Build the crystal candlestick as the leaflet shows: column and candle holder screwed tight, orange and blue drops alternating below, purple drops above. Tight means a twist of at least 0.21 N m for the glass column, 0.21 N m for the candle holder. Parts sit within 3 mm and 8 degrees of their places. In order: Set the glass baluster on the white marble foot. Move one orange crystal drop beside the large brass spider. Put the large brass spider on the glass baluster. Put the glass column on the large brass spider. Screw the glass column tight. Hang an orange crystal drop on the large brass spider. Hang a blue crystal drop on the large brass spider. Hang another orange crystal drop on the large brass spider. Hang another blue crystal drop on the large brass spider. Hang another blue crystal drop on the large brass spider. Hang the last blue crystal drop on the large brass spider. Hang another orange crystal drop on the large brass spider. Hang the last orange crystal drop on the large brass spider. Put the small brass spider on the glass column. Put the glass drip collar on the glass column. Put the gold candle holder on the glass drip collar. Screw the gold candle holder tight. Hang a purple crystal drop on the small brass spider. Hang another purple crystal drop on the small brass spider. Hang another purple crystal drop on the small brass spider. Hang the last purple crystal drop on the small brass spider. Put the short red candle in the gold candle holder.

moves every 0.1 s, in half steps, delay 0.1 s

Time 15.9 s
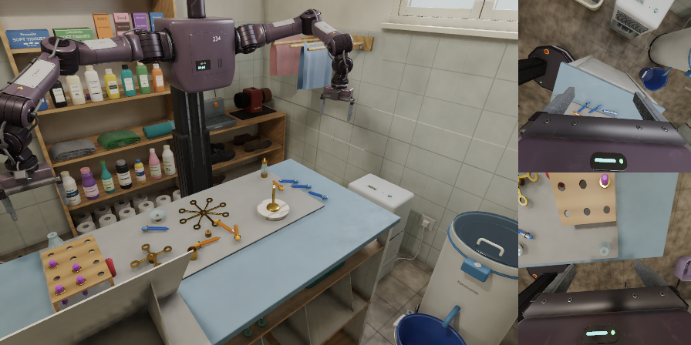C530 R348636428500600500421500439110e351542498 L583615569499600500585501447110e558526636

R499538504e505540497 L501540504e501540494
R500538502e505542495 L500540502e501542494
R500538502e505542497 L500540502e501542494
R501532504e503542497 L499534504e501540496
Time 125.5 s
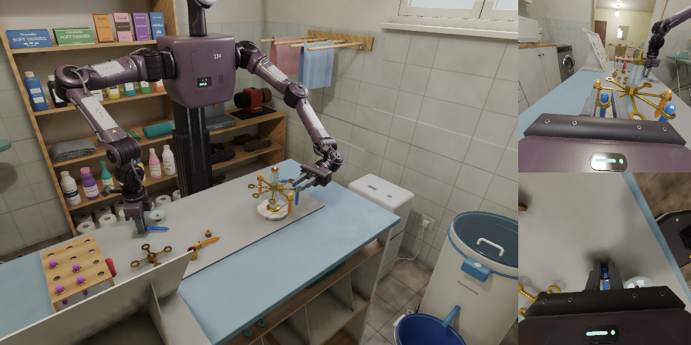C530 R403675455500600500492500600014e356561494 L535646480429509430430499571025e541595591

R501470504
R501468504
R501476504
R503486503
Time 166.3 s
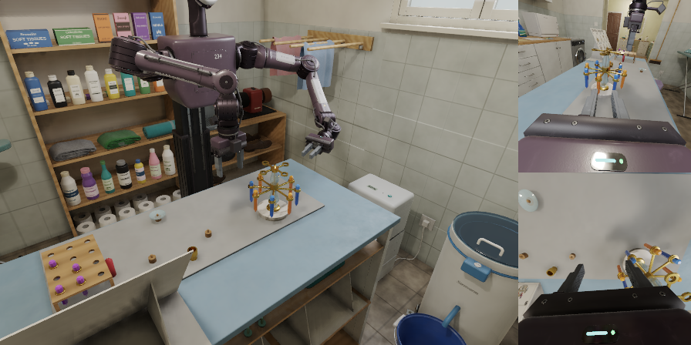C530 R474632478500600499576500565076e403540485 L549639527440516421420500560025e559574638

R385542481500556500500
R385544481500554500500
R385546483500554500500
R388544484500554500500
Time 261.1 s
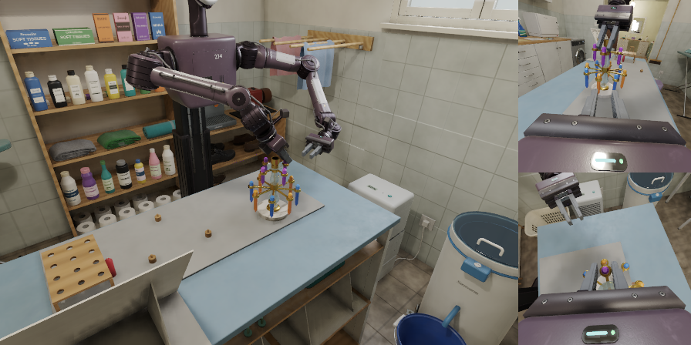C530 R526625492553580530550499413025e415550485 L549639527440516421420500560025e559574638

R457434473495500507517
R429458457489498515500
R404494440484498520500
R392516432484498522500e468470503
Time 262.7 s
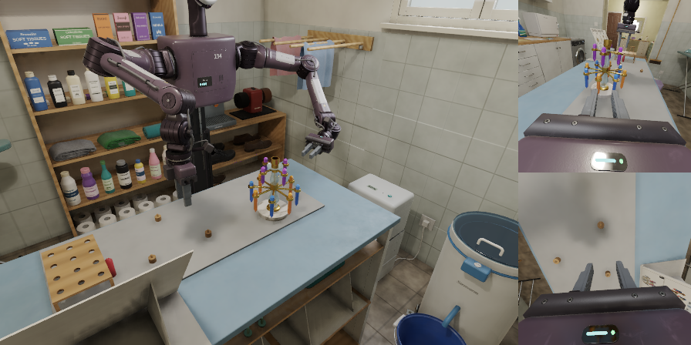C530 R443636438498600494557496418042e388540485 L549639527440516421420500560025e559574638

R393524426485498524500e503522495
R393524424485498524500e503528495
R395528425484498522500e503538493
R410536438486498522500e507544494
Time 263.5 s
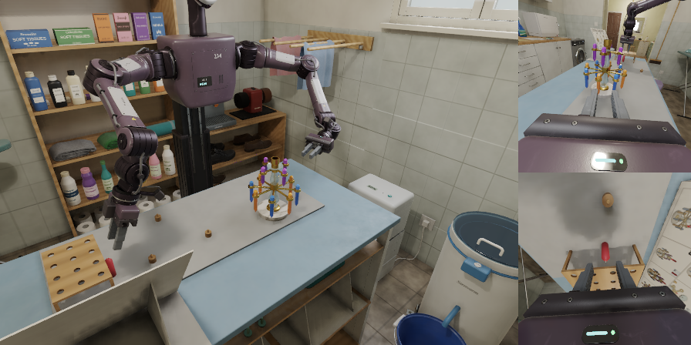C530 R402650410468592477560501420042e386556483 L549639527440516421420500560025e559574638

R496510501e510516498
Re510510498
hold
hold
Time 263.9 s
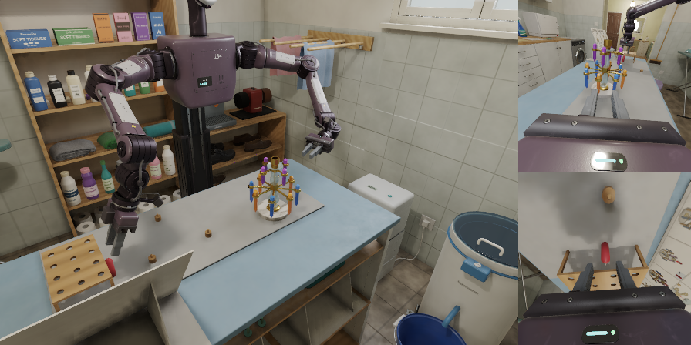C530 R401654409467591475561501421042e387558483 L549639527440516421420500560025e559574638

hold
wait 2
R503498503
hold
R501498504
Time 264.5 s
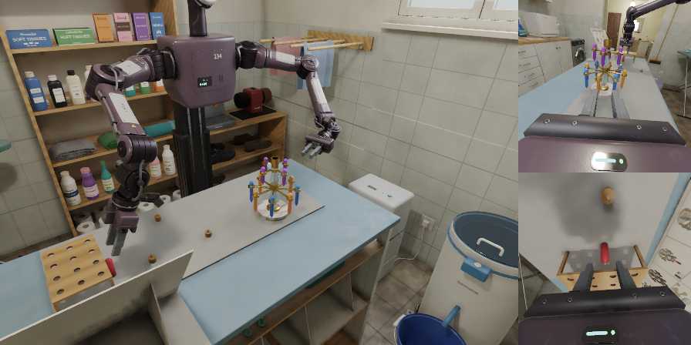C530 R401654409467591475561500421042e387558483 L549639527440516421420500560025e559574638

hold
hold
R494508499
R491520496
R488538492e522536497
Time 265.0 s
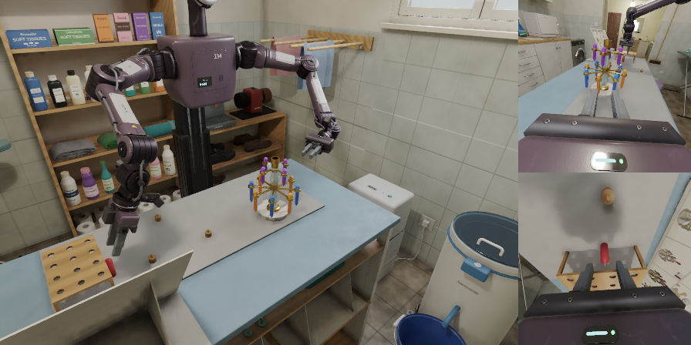C530 R401654409467591475561500421042e387559483 L549639527440516421420500560025e559574638

R483548489e522546499
R484542491
R487528495
R491516498
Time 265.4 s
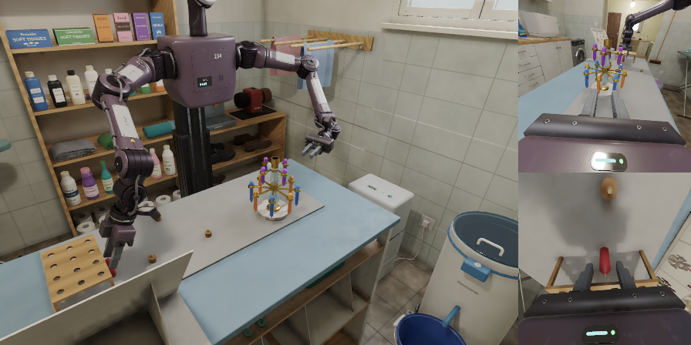C530 R398664407467591475561501421042e390566483 L549639527440516421420500560025e559574638

R494508501
hold
hold
R499498504500500500469
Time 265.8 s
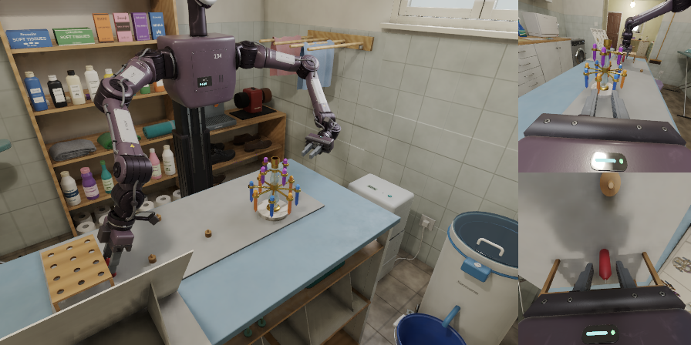C530 R397667406467591475561500421042e391568483 L549639527440516421420500560025e559574638

hold
hold
R498496502
hold
hold
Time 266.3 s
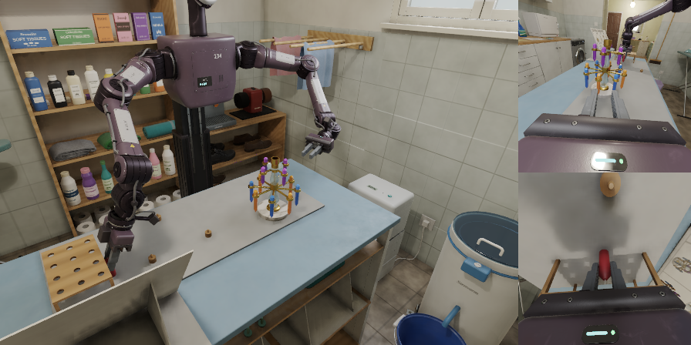C530 R397667406467591475561501421020e391568483 L549639527440516421420500560025e559574638

R501496504
R506486509
R513476513
R516472517
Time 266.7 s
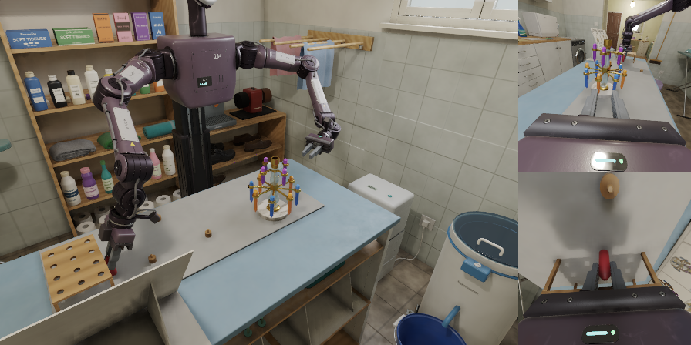C530 R398665407467591475561500421020e390567483 L549639527440516421420500560025e559574638

R516472517
R511480512
R506488509
R503494505
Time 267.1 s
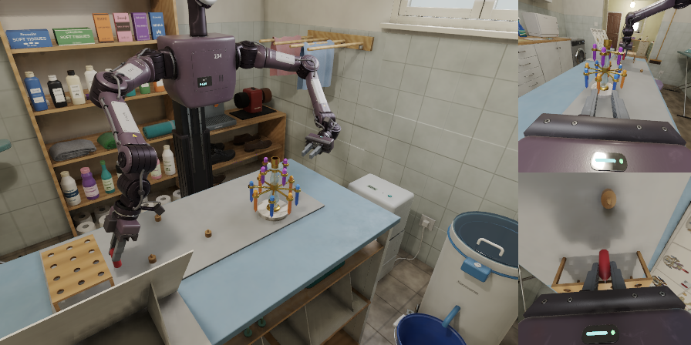C530 R401660409467591475561500421020e388564483 L549639527440516421420500560025e559574638

hold
hold
hold
R510494506500498498500
R523488511499494496500
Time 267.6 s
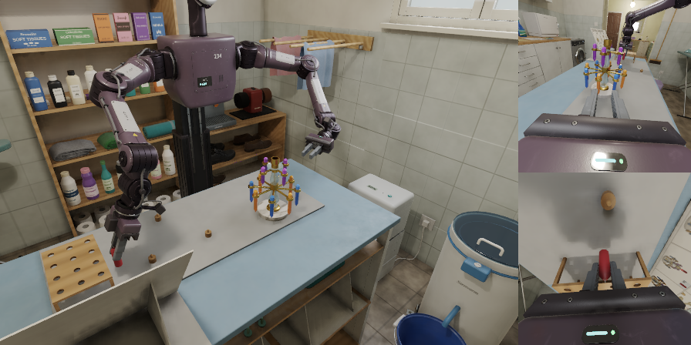C530 R401660409467591475561501421020e388563483 L549639527440516421420500560025e559574638

R545478518498488492500
R569468525500482490500
R591460533499478486500
R609456539498474484500
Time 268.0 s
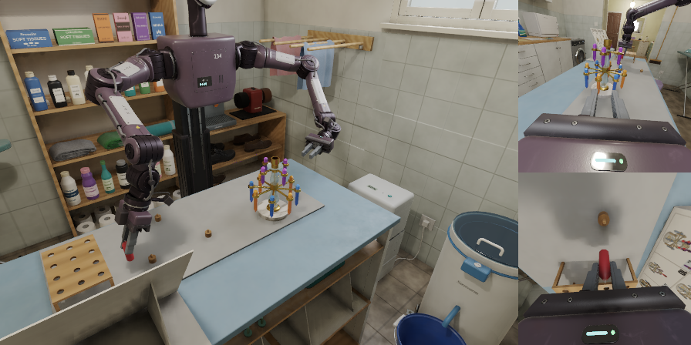C530 R412656412474592472568497427020e385560483 L549639527440516421420500560025e559574638

R610452541496472482500e500476500
R604448542496472482500e502476500
R603448546497470486500e510478500
R604448552498470490500
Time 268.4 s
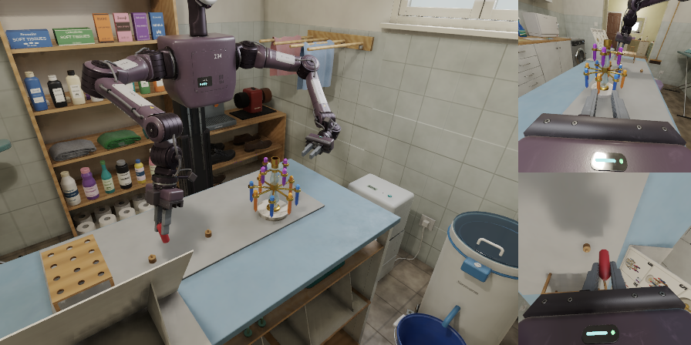C530 R436645420492594465580485442020e383555484 L549639527440516421420500560025e559574638

R601448555498470492500
R595450556498470492500
R594448563498470492500
R592446570497470495500e537478500
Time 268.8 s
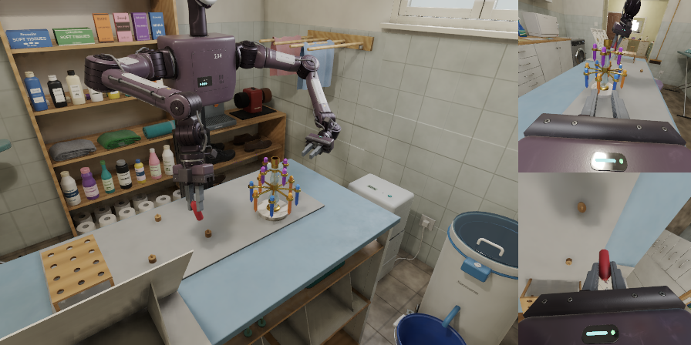C530 R459634432507593463590479463020e387551483 L549639527440516421420500560025e559574638

R587444575495472497500e548470502
R583444578496472501500
R581446578497470505500
R581446578495470507500e574466512
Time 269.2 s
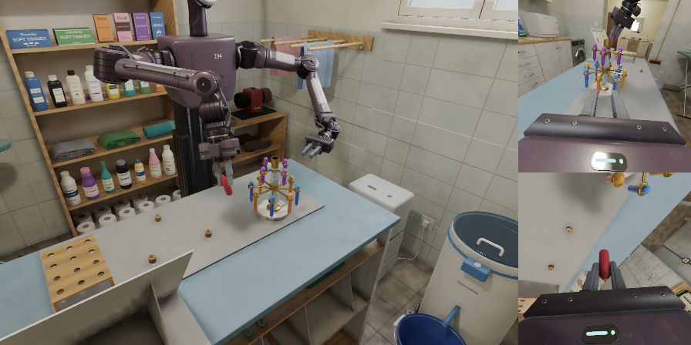C530 R479622447517591463596476485020e395545484 L549639527440516421420500560025e559574638

R580444580496472509500e581444525
R578440581494474510500e589424541
R574438582492478512500e596412562
R568442581491480516500e600418578
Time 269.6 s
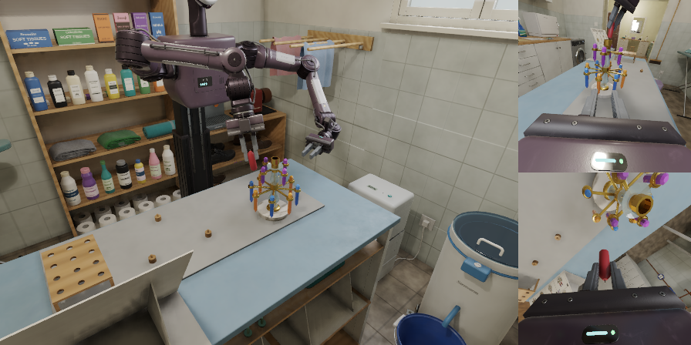C530 R498610465519591464598483507020e412532489 L549639527440516421420500560025e559574638

R558464573491482516500e594440579
R549492561491484516500e585474567
R535514537494488512500e565502541
R519526518497492507500
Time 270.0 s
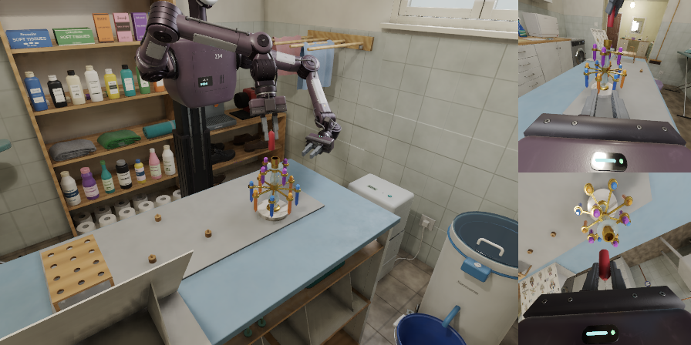C530 R513602481512591460598497522020e432519505 L549639527440516421420500560025e559574638

R508528506498496502500
R500522502
R496514501
R495508503
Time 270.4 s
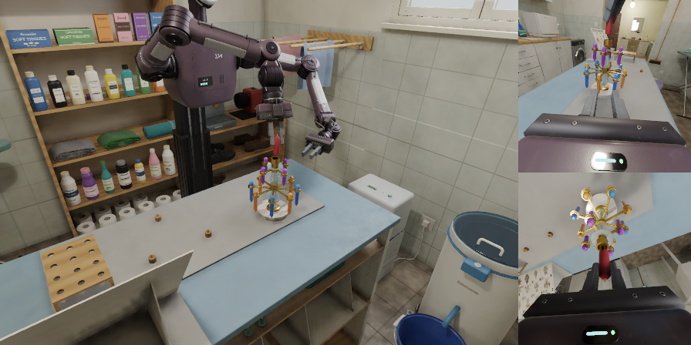C530 R516608483510591459597501525020e438521507 L549639527440516421420500560025e559574638

R496504501
hold
hold
hold
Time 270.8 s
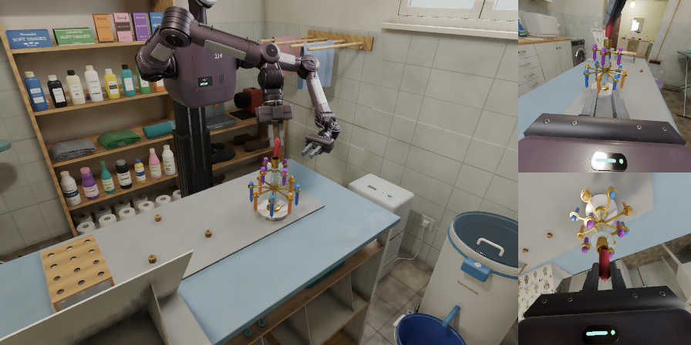C530 R516609483510591459597500525020e438522507 L549639527440516421420500560025e559574638

hold
hold
R494498501
R494498499
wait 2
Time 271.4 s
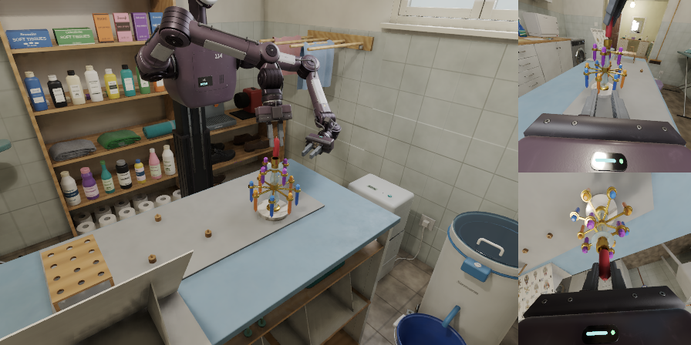C530 R516609483510591459597500525020e438522506 L549639527440516421420500560025e559574638

hold
R494506499
R492512500
R494516499
R496518499
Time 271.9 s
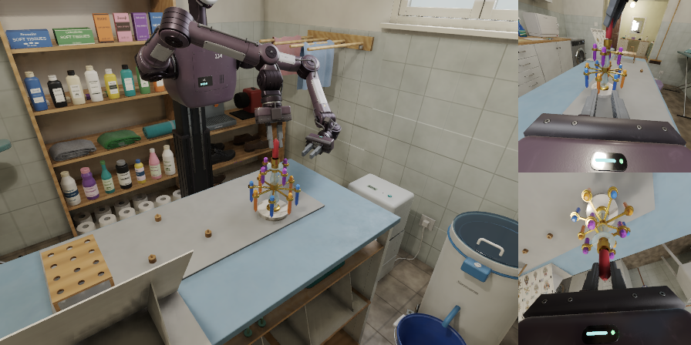C530 R515611483510591459597500525020e438522506 L549639527440516421420500560025e559574638

R496520501
R494518501
R496512501
R496506501
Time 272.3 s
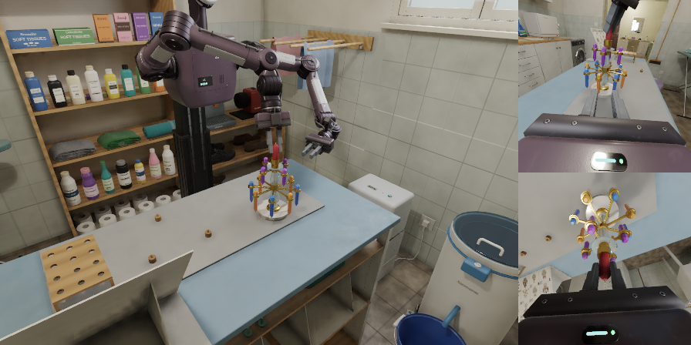C530 R515615483510591459597500525020e438525505 L549639527440516421420500560025e559574638

R496502501
hold
R496500501
hold
R496500501500500500516
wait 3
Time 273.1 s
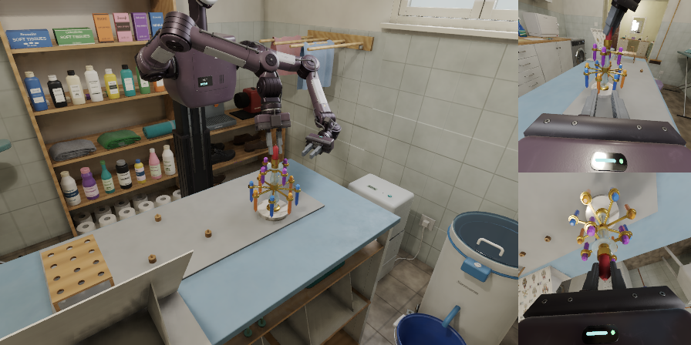C530 R515616483510591459597500525020e439525505 L549639527440516421420500560025e559574638

hold
hold
hold
hold
R495486505
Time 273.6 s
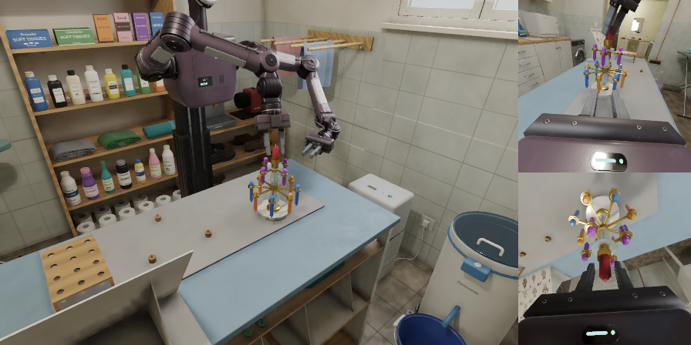C530 R515616483510591459597500525036e439525505 L549639527440516421420500560025e559574638

R494468512
R487444517
R477428524500500500524
R440438532e453446511
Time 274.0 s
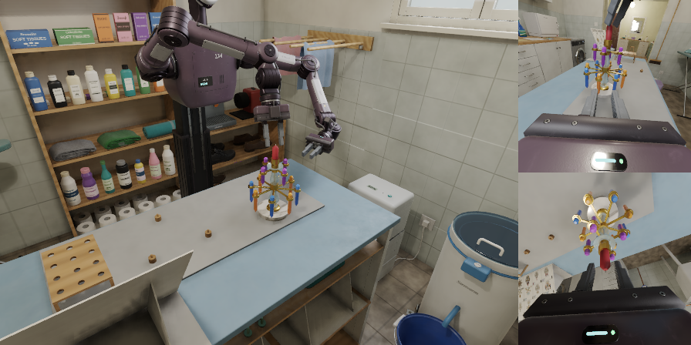C530 R514607486510591459597500525036e437522506 L549639527440516421420500560025e559574638

R403460534e427442502
R382476531e412454493
R377486526e409460496
R388492523e417472496
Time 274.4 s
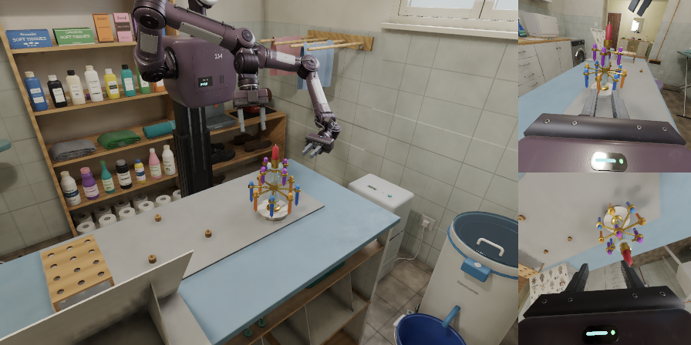C530 R493599493511590459597500526060e421510506 L549639527440516421420500560025e559574638

R408492521e431486493
R436494517e452496495
R458496512
R473498506
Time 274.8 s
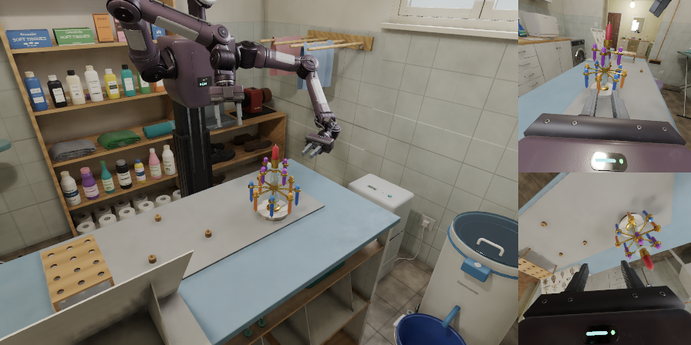C530 R476598498511590459597500525060e404505506 L549639527440516421420500560025e559574638

R482500502
hold
hold
R496498501
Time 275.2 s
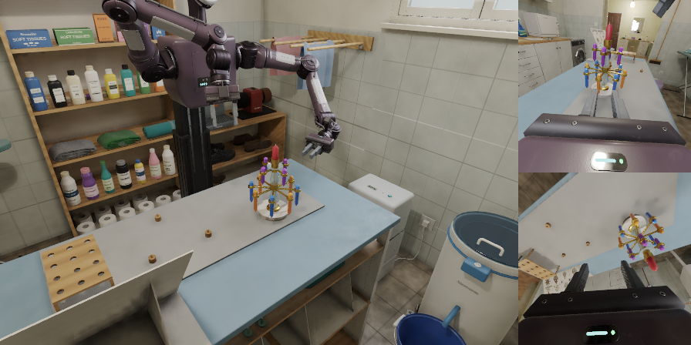C530 R473598498510591459597500525060e401505505 L549639527440516421420500560025e559574638

hold
hold
hold
hold
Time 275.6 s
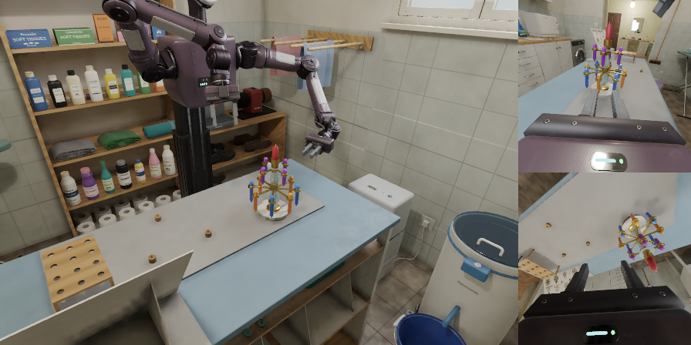C530 R473597498510591459597501525060e401505505 L549639527440516421420500560025e559574638

hold
hold
hold
hold
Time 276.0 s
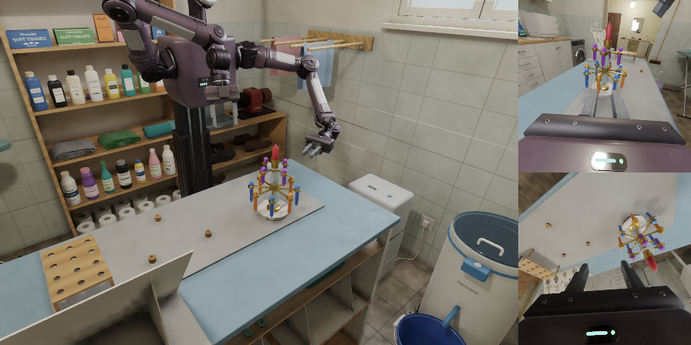C530 R473597498510591459597501525060e401505505 L549639527440516421420500560025e559574638

done
